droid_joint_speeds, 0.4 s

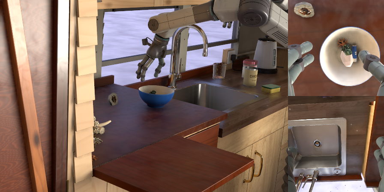R joints 115 2 -68 78 107 -115 -6, 484 83 1325, 0 0 -100, 0 100 0, 126, tips 0 -75 146, 12 74 147, -12 74 147. L joints -31 132 11 76 -46 54 -98, 638 484 1120, 32 -1 -95, -6 -100 -1, 76, tips 0 47 145, 12 -46 147, -12 -46 147. Torso joints 299. Camera -511 2003 1549, 59 -77 -26, -78 -62 6

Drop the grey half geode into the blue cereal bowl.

[0.00, 0.00, 0.00, 0.00, 0.00, 0.00, 0.00, 0.00, 0.000, 0.000, 0.000, 0.000, 0.000, 0.000, 0.000, 0.000, 0.000, -0.11, -0.08, 0.06, -0.16, 0.01, -0.21, -0.09, 0.40, 0.000, 0.000, 0.000, 0.000, 0.000, 0.000, 0.000, 0.000, 0.000, 0.000]
